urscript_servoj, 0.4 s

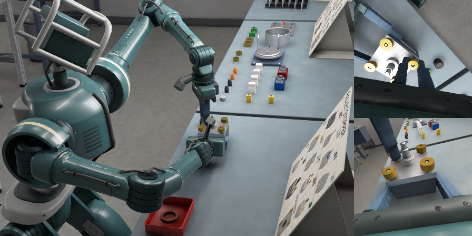R joints 84 11 -102 93 -37 10 -63, 398 218 27, -4 95 -29, 100 5 0, 84. L joints -27 126 32 122 117 -74 77, 363 277 74, 0 0 -100, -50 86 0, 20. Torso joints 280. Base. Camera 798 -1342 943, -28 84 -46, 96 28 -7
servoj([1.4586, 0.1930, -1.7770, 1.6315, -0.6407, 0.1676, -1.0967]) # right
rq_move(61) # right
servoj([-0.4689, 2.1906, 0.5598, 2.1364, 2.0445, -1.2950, 1.3397]) # left
rq_move(208) # left
set_torso([0.280])
set_base([0.000, 0.000, 0.0000])

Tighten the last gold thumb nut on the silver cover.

servoj([1.4567, 0.1939, -1.7753, 1.6324, -0.6423, 0.1680, -1.0997]) # right
rq_move(84) # right
servoj([-0.5499, 2.1243, 0.6742, 2.1386, 1.9911, -1.3679, 0.4484]) # left
rq_move(254) # left
